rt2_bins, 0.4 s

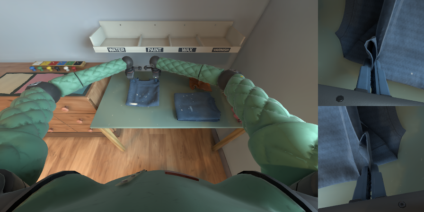R 929 30 850, 23 0 -97, 97 0 23, 4. L 929 239 846, 23 0 -97, -97 1 -23, 4. Base. Head 0 52. Camera 143 3 1480, 61 0 -79, 0 -100 0

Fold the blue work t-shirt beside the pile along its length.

0 158 127 102 129 139 127 255 158 128 101 129 139 128 255 128 128 128 128 128
